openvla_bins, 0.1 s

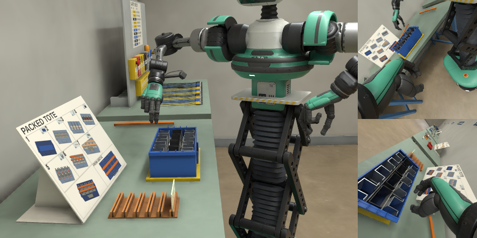R -91 0 1427, -9 98 18, -7 18 -98, 34, tips 15 23 125, 24 71 125, 6 71 125, -10 41 66, -21 39 60. L 420 34 1147, 3 96 29, 88 11 -47, 23, tips 15 -28 124, 24 -66 125, 6 -66 125, -10 -40 66, -21 -39 59. Base. Camera 507, -4 -97 -25

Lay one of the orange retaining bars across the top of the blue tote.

124 124 146 129 128 127 89 128 128 128 128 128 128 128 128 128 128 128 128 128 128 128 128 128 128 128 128 128 62 128 128 128 128 128 128 128 128 128 128 128 128 128 128 128 128 128 128
